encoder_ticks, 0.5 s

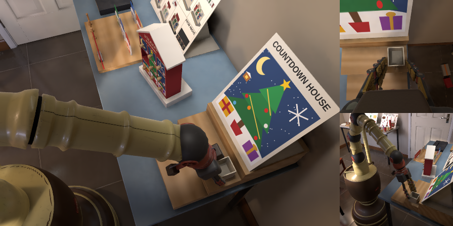R joints 14 8 25 88 8 37 -19, 685 -139 900, 37 0 -93, 0 -100 0, 61. Torso joints 24. Base. Camera 474 -325 1639, 18 48 -86, 94 -35 0
2209,2142,2334,3050,2142,2473,1826,61,24,0,0,2048

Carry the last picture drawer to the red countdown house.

2207,2146,2337,3049,2142,2466,1826,41,24,0,0,2048
